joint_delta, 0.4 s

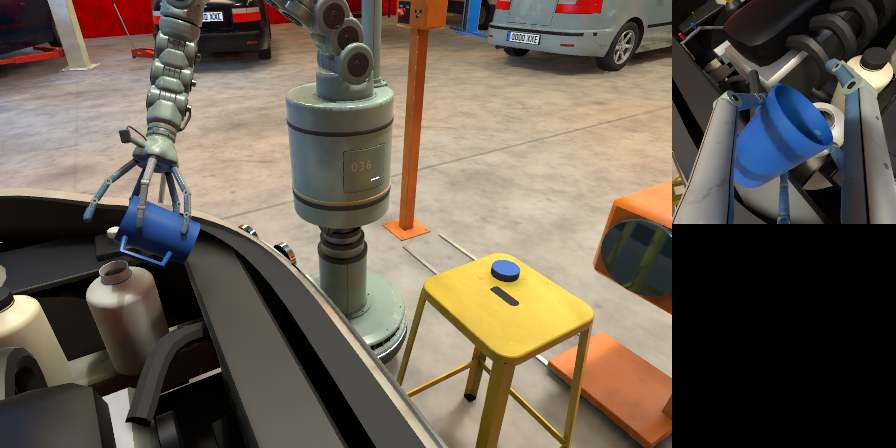R joints 90 18 13 27 78 10 5, 179 -552 831, 61 -40 -68, -73 5 -68, 116, tips 0 -46 198, 95 -31 192, 34 47 199, -52 72 194, -79 -26 194. Torso joints 107. Camera 1031 -540 1271, -77 39 -51, 46 89 -2

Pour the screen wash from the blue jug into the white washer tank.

R419505547498602474476485t500523496i500500500m488484499r511485503l506505501
